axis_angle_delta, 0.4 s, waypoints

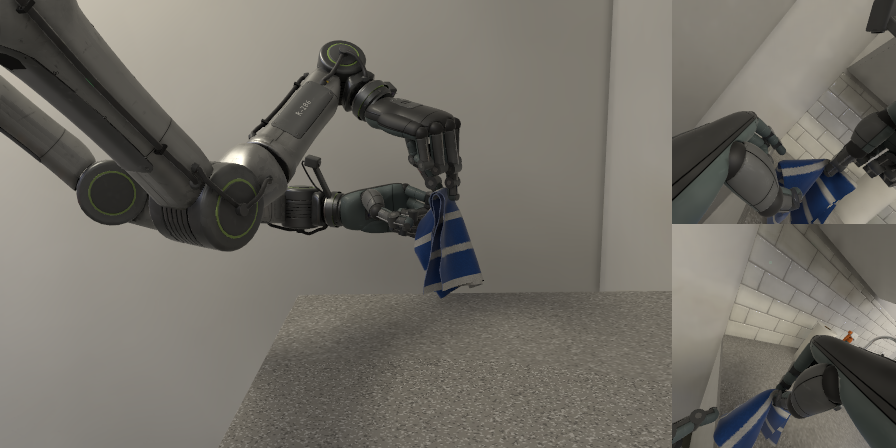R 719 -232 178, 16 -21 -96, 17 -96 24, 0, tips 17 46 149, 20 63 150, 8 54 74, -12 51 66, -26 50 60. L 749 -157 127, -13 -98 -16, -98 15 -14, 36, tips 18 -19 148, 18 -93 150, 7 -52 89, -12 -47 79, -25 -47 71. Camera 68 -789 309, 61 77 -20, 78 -63 -5

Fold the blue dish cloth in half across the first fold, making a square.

right position: 0.0 0.0 0.0; thumb: 0.3 2.9 -1.2; index: 0.4 -2.8 -1.1; middle: 0.0 0.0 0.0; ring: 0.0 0.0 0.0; little: 0.0 0.0 0.0
left position: -0.3 -2.6 -0.6; rotation: 0.44 0.89 0.08 0.3; thumb: 0.0 0.1 0.0; index: 0.0 0.0 0.0; ring: 0.0 0.0 0.0; little: 0.0 0.0 0.0
